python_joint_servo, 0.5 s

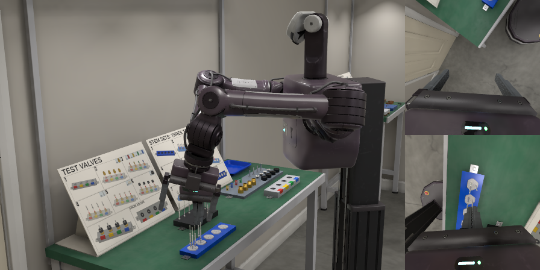R joints 101 1 -116 90 -64 11 -69, 438 41 888, 0 0 -100, 92 -39 0, 1. L joints 143 70 -138 101 -74 18 -159, 500 384 1060, 23 -14 -96, -96 12 -25, 110. Torso joints 740. Base. Camera 571 1554 1519, -10 -97 -22, -99 10 -2
right.servo_j([1.769, 0.025, -2.032, 1.564, -1.117, 0.196, -1.205])
right.gripper.move(0.001)
left.servo_j([2.501, 1.217, -2.404, 1.767, -1.290, 0.313, -2.776])
left.gripper.move(0.110)
torso.move(0.740)
base.move(0.000, 0.000, 0.000)

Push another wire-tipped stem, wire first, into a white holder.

right.servo_j([1.759, 0.021, -2.039, 1.556, -1.111, 0.190, -1.209])
right.gripper.move(0.000)
